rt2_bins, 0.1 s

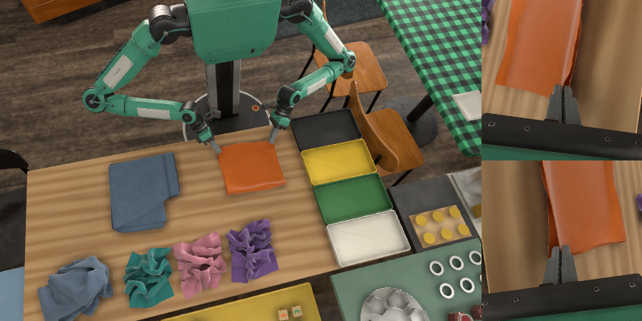R 426 -141 33, 55 41 -73, 80 0 60, 2. L 432 94 30, 54 -44 -72, -80 1 -60, 2. Base. Camera 1034 -239 1293, -39 13 -91, 25 97 3

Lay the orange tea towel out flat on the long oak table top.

0 127 128 126 128 128 128 248 127 128 126 128 128 128 248 128 128 128
